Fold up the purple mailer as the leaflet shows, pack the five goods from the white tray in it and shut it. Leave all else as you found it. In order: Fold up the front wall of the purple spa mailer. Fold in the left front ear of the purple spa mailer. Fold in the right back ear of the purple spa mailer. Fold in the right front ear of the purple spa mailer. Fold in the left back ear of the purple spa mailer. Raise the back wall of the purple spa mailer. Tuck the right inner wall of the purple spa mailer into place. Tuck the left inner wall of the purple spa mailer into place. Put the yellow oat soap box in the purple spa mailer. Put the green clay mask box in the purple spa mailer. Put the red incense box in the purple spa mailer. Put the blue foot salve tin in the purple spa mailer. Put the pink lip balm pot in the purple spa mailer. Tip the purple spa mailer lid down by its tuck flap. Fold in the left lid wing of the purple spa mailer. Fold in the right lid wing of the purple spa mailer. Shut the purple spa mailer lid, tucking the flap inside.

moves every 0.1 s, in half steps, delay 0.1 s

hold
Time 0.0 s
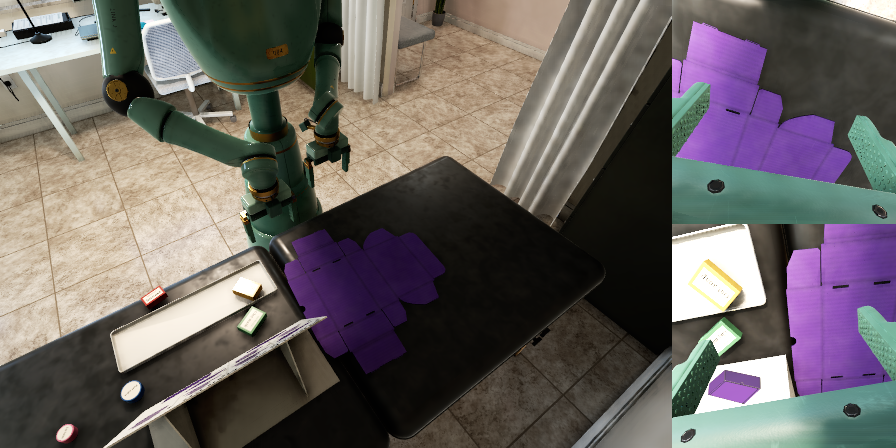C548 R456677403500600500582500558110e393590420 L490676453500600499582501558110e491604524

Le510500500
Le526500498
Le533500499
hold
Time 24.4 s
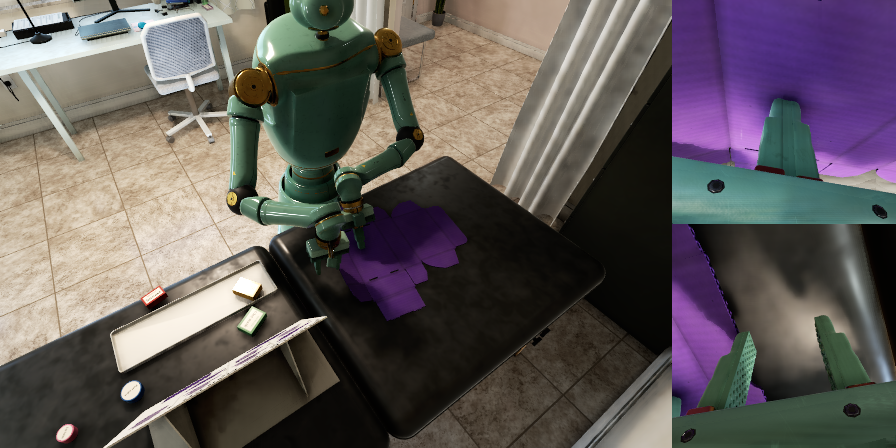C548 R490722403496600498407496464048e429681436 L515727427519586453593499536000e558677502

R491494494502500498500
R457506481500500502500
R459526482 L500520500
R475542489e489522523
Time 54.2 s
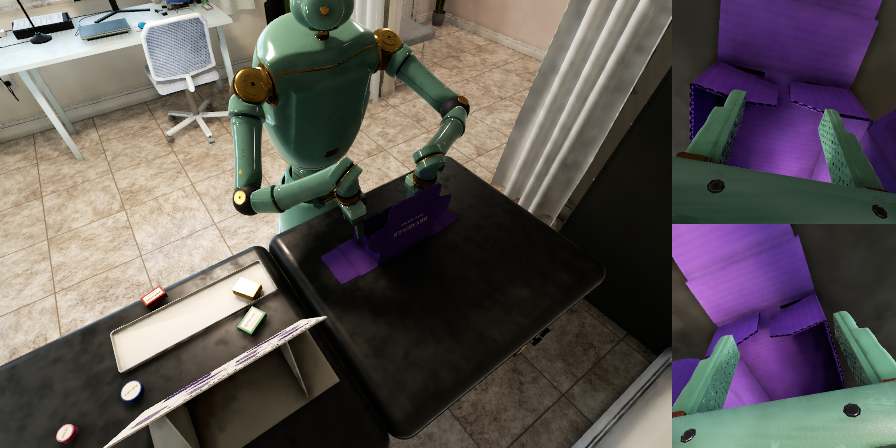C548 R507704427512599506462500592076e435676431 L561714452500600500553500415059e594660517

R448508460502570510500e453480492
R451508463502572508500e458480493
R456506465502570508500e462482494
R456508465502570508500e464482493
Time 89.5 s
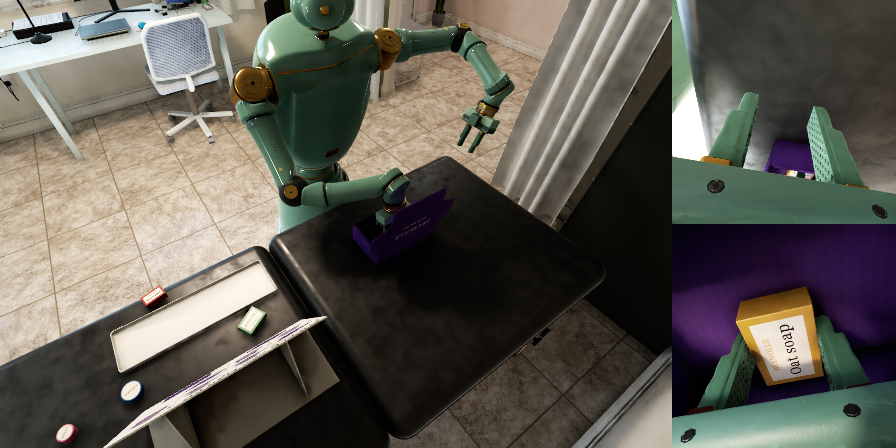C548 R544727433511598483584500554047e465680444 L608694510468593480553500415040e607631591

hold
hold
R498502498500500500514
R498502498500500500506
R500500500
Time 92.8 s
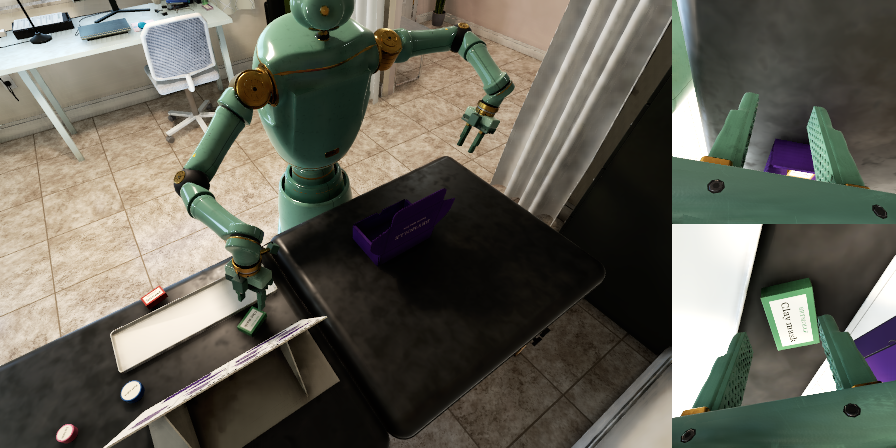C548 R439714369491598482590500456053e397664435 L608694510468593480553500415040e607631591

hold
hold
R500500502500500500521
hold
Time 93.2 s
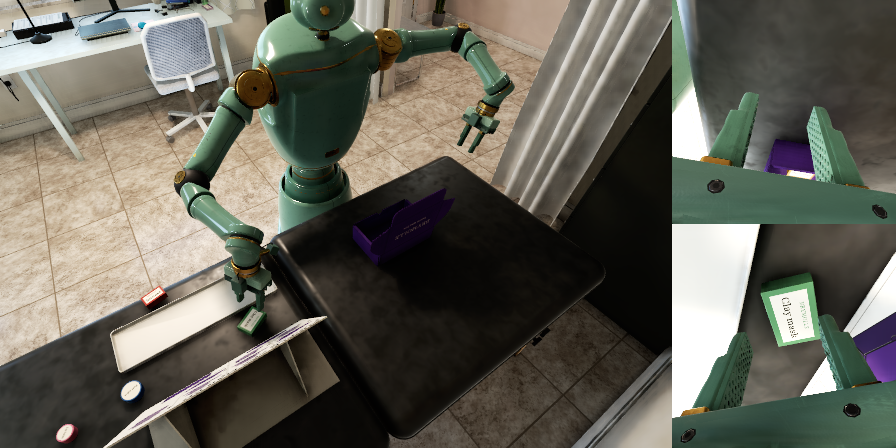C548 R439713369490598482590501456053e397664434 L608694510468593480553500415040e607631591

hold
hold
R500510490
R498528472500498500500
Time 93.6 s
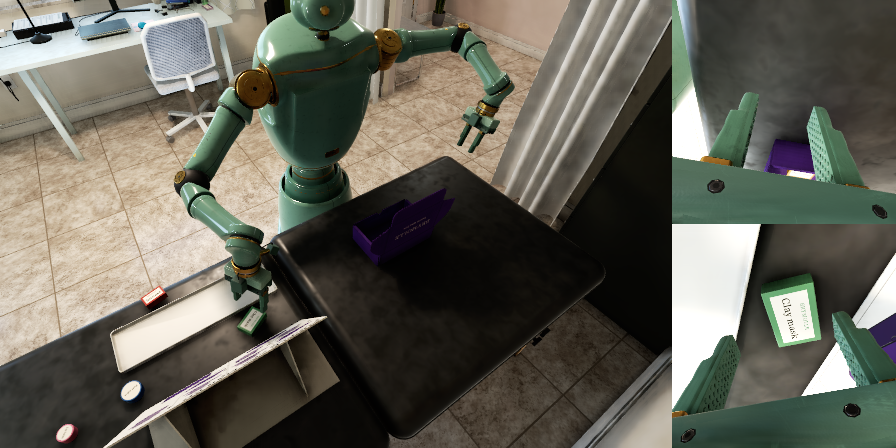C548 R439714369490598482590501456074e397664434 L608694510468593480553500415040e607631591

R497538466
R497540478
R498540492498498498500
R498538498
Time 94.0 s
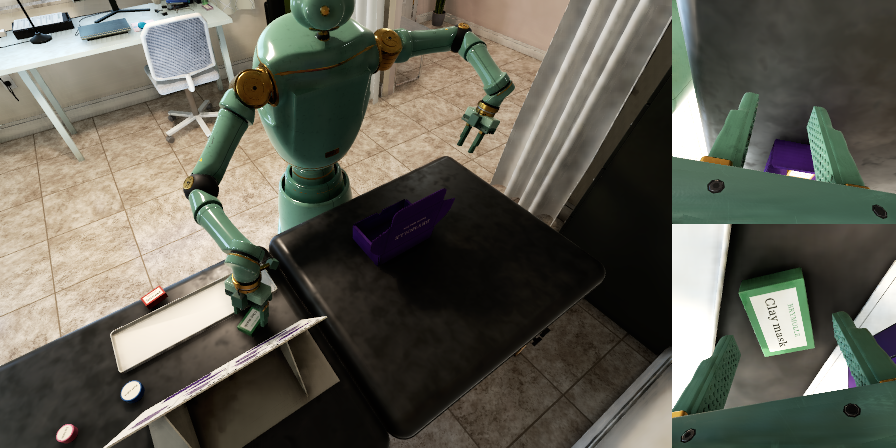C548 R439722363491598482590501457074e403668433 L608694510468593480553500415040e607631591

R498530500498500500500
R500514500
hold
hold
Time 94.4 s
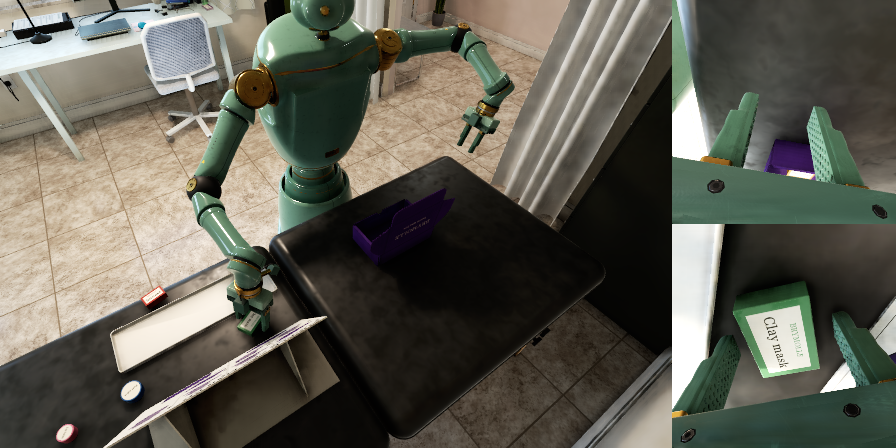C548 R439728363491598481590500457074e404670434 L608694510468593480553500415040e607631591

hold
R500500500500500500466
hold
hold
R498498502
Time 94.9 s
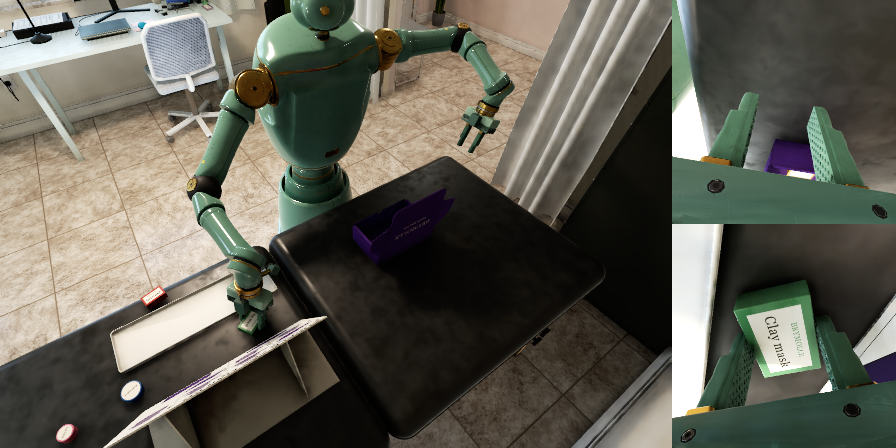C548 R439728363491598481590500457047e404670434 L608694510468593480553500415040e607631591

hold
R500498500
R500484500500500500490
R500458500
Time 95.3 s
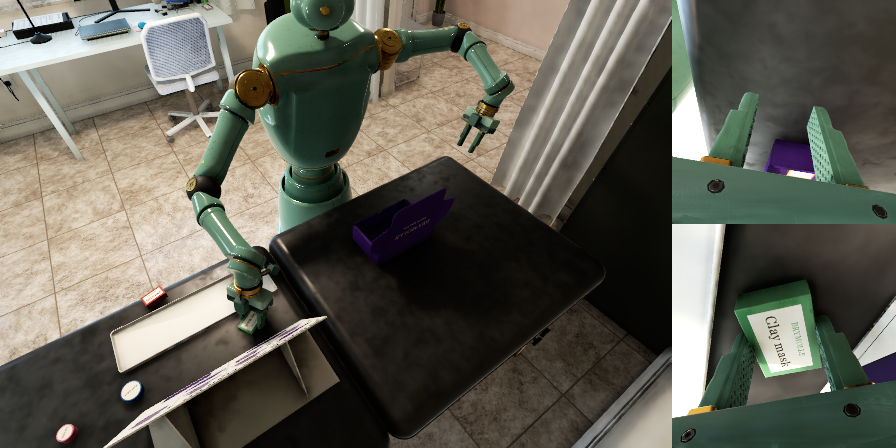C548 R439728363491598481590500457047e404670434 L608694510468593480553500415040e607631591

R500432500
R500416502
R498428500
R498464500
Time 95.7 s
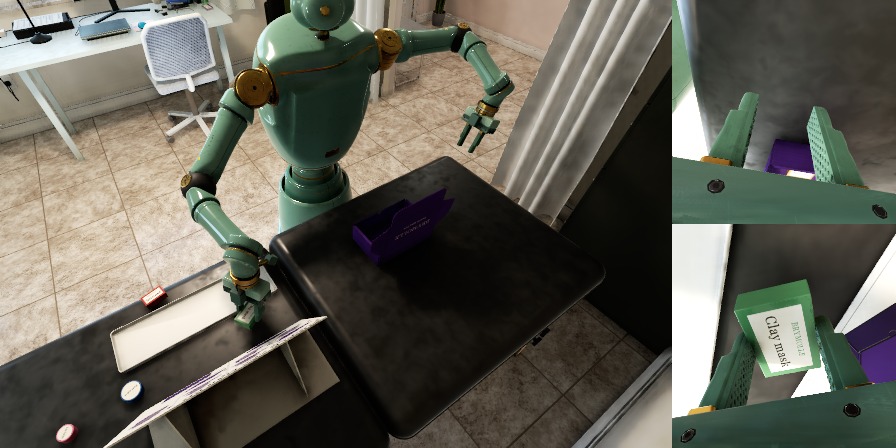C548 R439714363491598481590500457047e401665433 L608694510468593480553500415040e607631591

hold
hold
R538496533500482500500
R576492568500464500500
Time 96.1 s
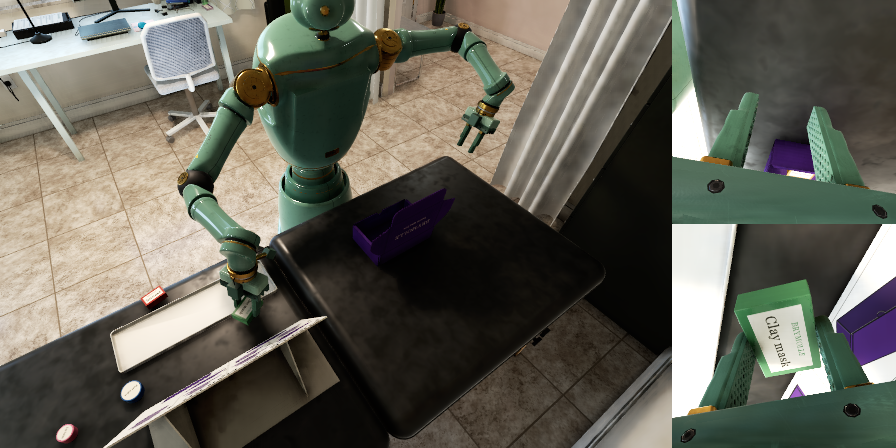C548 R439710363491598481590500457047e401663432 L608694510468593480553500415040e607631591

R587490580500460500500
R589492581502460500500e511516506
R589494579502458500500e521520502
R587494580502458500500e526518498
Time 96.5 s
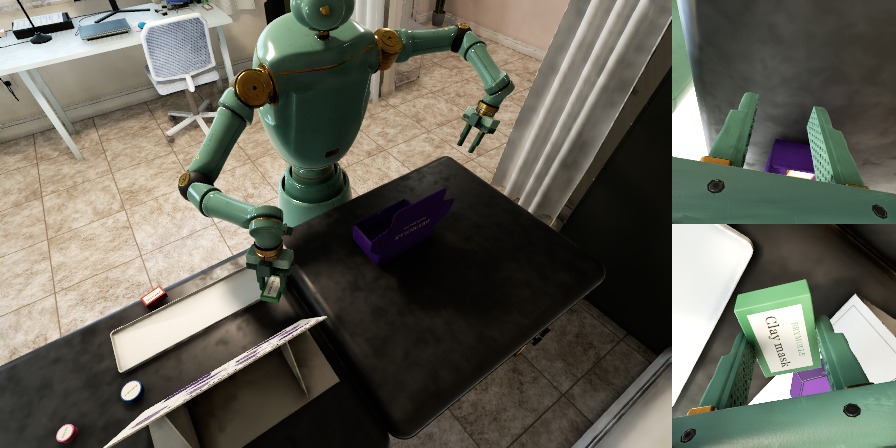C548 R457708379496598479599500484047e401666434 L608694510468593480553500415040e607631591

R587492580502460500500e534518495
R589490581502458500500e541518493
R589492581502458500500e549520491
R587492580500460500500e556520492
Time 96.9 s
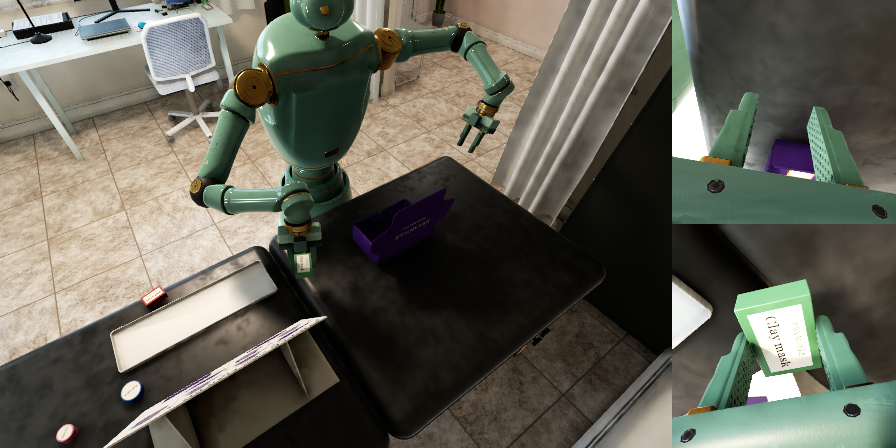C548 R476707397503598479599500516047e408670433 L608694510468593480553500415040e607631591

R588492577500462500500e564518492
R592492576502464500500e572516493
R594496568502472500500e583514495
R598498559500480498500e591512497
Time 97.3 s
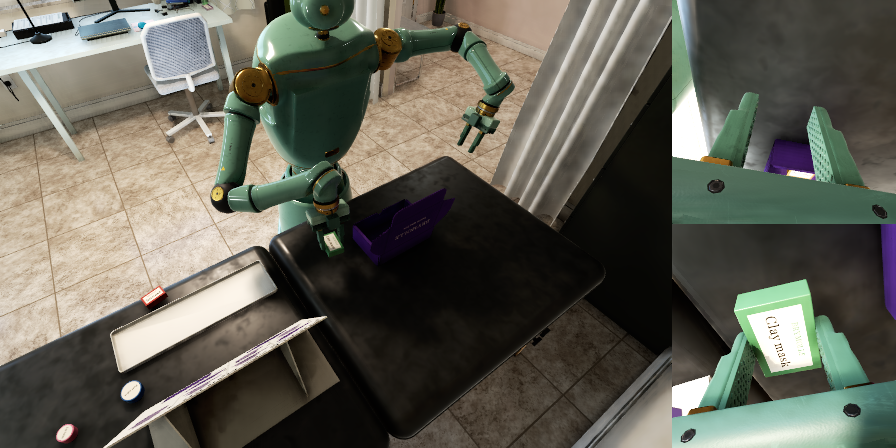C548 R496705415509598481590501545047e422674431 L608694510468593480553500415040e607631591

R605498553500488498500e601508503
R607498549e606504510
R607500542500498498500e607502520
R609502542e606500528
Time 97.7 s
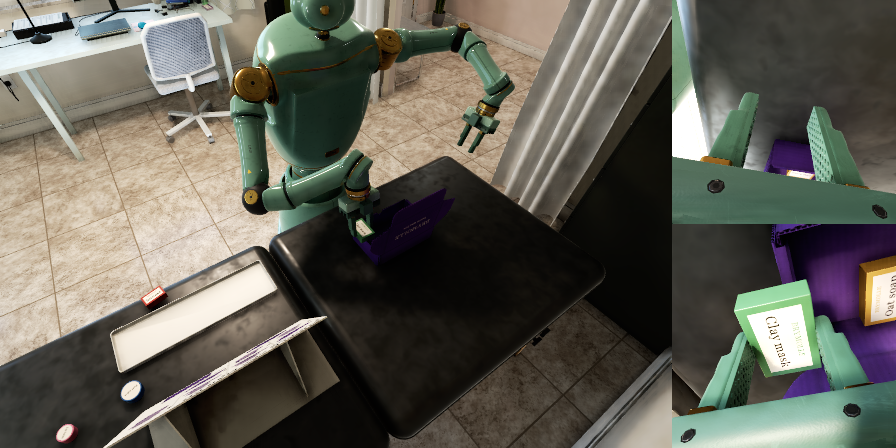C548 R518705427510598482585501553047e445676432 L608694510468593480553500415040e607631591

R609502542e604496535
R607500541e599490542
R609500540e600482548
R600502538
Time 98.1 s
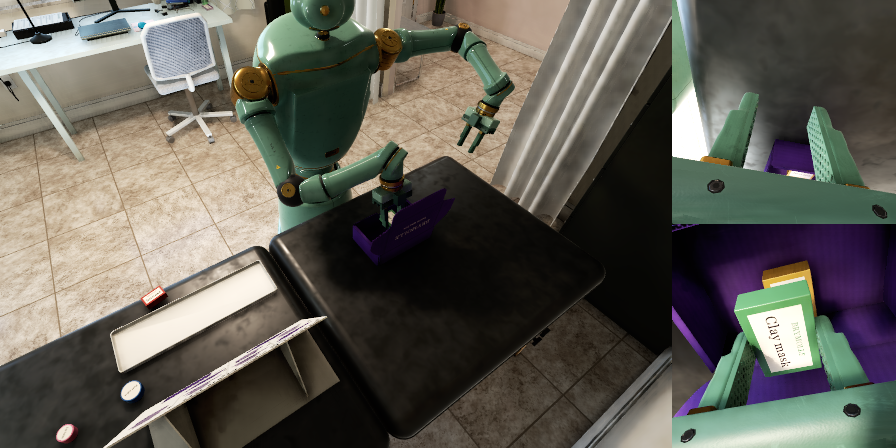C548 R543706436510598483584501554047e468674439 L608694510468593480553500415040e607631591

R560500524
hold
R500500498
hold
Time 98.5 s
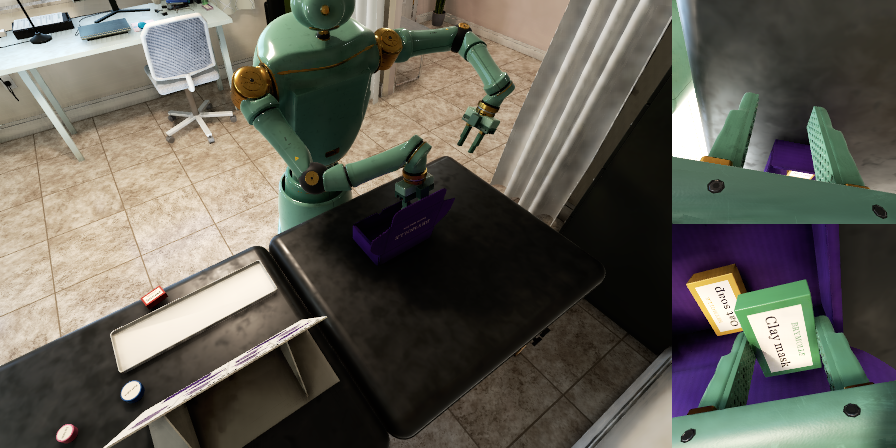C548 R557706442511598482584500554047e481671446 L608694510468593480553500415040e607631591

R500504500
R498526498
R498552498
R498566498
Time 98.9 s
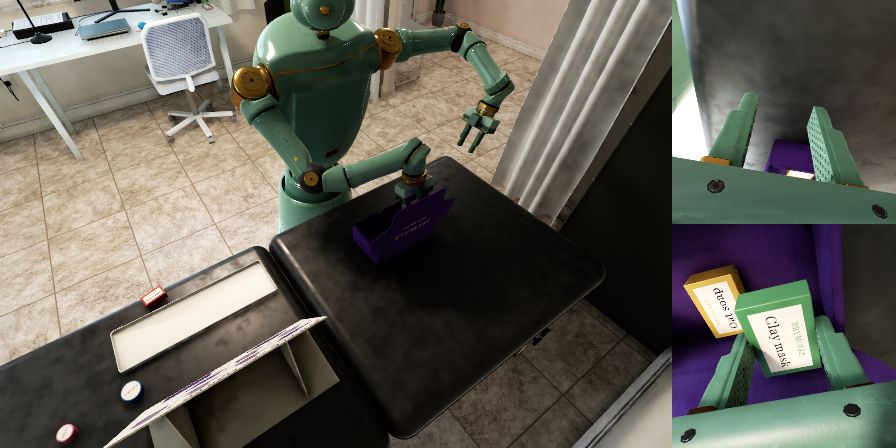C548 R557709442511598482584500554047e480672447 L608694510468593480553500415040e607631591

R500564500500500500500
R500554498
R503538493
R501526496
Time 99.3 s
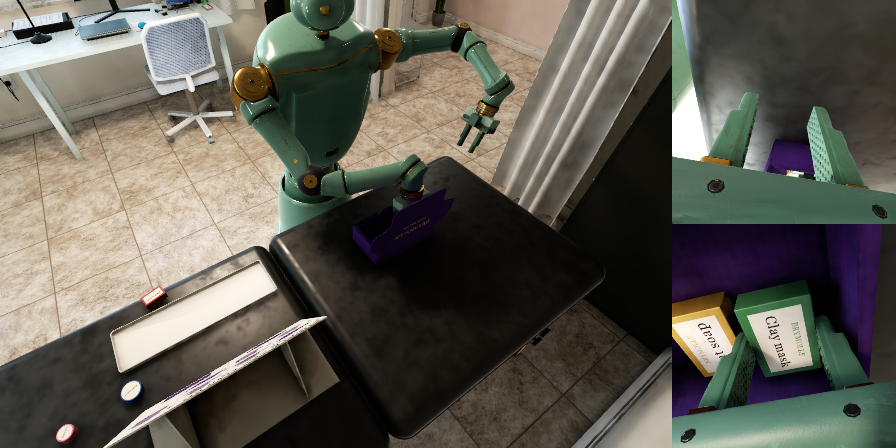C548 R557723441510598482584501554047e479675449 L608694510468593480553500415040e607631591

R500520498
R500510500
hold
hold
